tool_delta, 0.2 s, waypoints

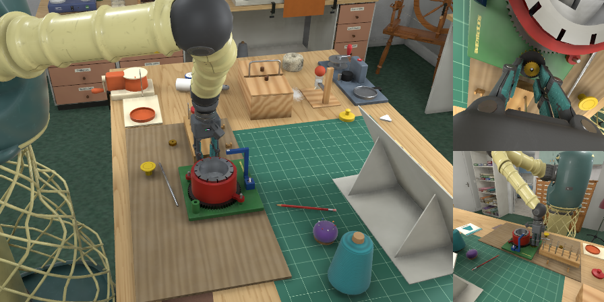R -58 849 1151, 0 100 0, -95 0 -30, 32. Base. Camera 919, 0 58 81, 100 0 0

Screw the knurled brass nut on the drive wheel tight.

R501506500500500461500 B500500500
